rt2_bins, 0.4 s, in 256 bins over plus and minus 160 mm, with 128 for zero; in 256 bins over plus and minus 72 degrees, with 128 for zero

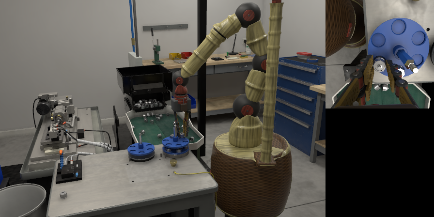R 345 -23 98, 0 0 -100, 93 36 0, 26. Base. Camera 275 1406 690, 11 -95 -31, -99 -10 -4

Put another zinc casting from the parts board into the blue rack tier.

0 128 128 117 128 128 129 176 128 128 128
